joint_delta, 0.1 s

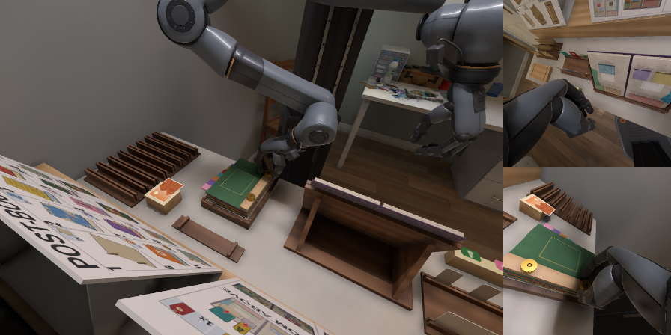R joints 11 47 -81 115 41 -100 -143, 181 -206 84, 0 0 -100, -75 -66 0, 26, tips 17 27 123, 25 69 124, 6 69 124, -13 40 66. L joints -1 27 -52 134 3 -113 76, 307 86 271, -44 -8 -90, -83 -34 44, 10, tips 17 -33 124, 25 -60 124, 6 -61 125, -14 -61 121. Torso joints 931. Base. Camera 676 -337 513, -76 12 -64, 9 99 8

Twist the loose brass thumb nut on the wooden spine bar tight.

R507497487499490496487501t500498500i500500501m500498499r500500501 L500500501500501500500501t500500500i500500500m500501499r500500500 B500500500
